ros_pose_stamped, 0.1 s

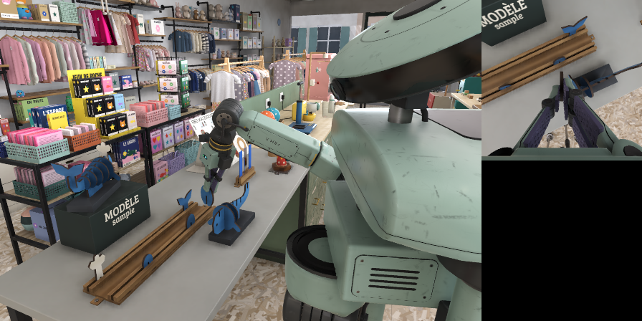R 514 -438 201, 29 -26 -92, -67 -75 0, 5. Base. Camera 305 430 586, 12 -94 -33, -99 -13 -1
pose: {position: {x: 0.5141, y: -0.4377, z: 0.2005}, orientation: {x: 0.915, y: -0.350, z: 0.187, w: 0.070}}
gripper: {position: 0.0053}
base: {forward: 0.0000, left: 0.0000, turn_left: 0.000}

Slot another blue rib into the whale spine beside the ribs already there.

pose: {position: {x: 0.4886, y: -0.4740, z: 0.2025}, orientation: {x: 0.940, y: -0.272, z: 0.195, w: 0.057}}
gripper: {position: 0.0000}
